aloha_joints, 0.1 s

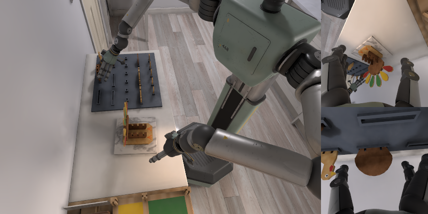R joints 89 84 -128 96 -17 -25 28, 523 -603 95, 56 -26 -79, 42 91 0, 126, tips 0 -76 145, 23 103 129, 0 74 146, -23 103 129. L joints 94 43 -110 112 -48 0 -9, 503 84 184, 10 -41 -91, 97 24 0, 126, tips 0 76 145, 23 -74 147, 0 -74 147, -23 -74 147. Torso joints 831. Base. Camera 725 344 954, -34 -48 -81, -84 53 4
[1.637, 0.754, -1.924, 1.957, -0.831, -0.004, -0.161, 1.00, 0.000, 0.076, 0.145, 0.023, -0.074, 0.147, 0.000, -0.074, 0.147, -0.023, -0.074, 0.147, 1.551, 1.459, -2.240, 1.680, -0.305, -0.434, 0.485, 1.00, 0.000, -0.076, 0.145, 0.023, 0.103, 0.129, 0.000, 0.074, 0.146, -0.023, 0.103, 0.129, 0.831, 0.000, 0.000, 0.000]

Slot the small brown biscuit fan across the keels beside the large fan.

[1.637, 0.754, -1.924, 1.957, -0.831, -0.004, -0.161, 1.00, 0.000, 0.076, 0.145, 0.023, -0.074, 0.147, 0.000, -0.074, 0.147, -0.023, -0.074, 0.147, 1.546, 1.449, -2.241, 1.669, -0.302, -0.429, 0.489, 1.00, 0.000, -0.075, 0.145, 0.023, 0.103, 0.129, 0.000, 0.074, 0.147, -0.023, 0.103, 0.129, 0.831, 0.000, 0.000, 0.000]
